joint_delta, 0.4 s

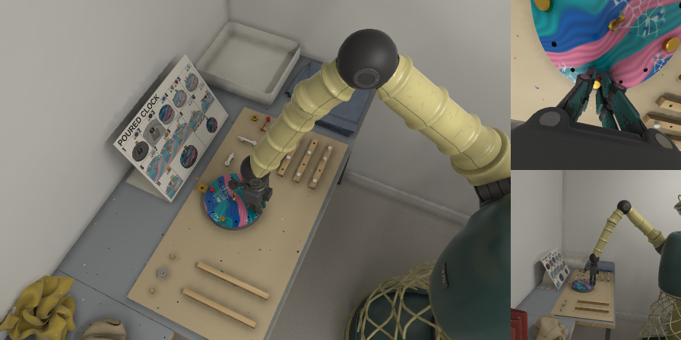R joints 133 5 1 109 -11 -24 26, 697 -252 63, 0 -1 -100, -32 -95 1, 12. Torso joints 669. Base. Camera 616 369 1336, 7 -51 -86, -99 -11 -1

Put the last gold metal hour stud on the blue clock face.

R496500500499500502500514 B500500500
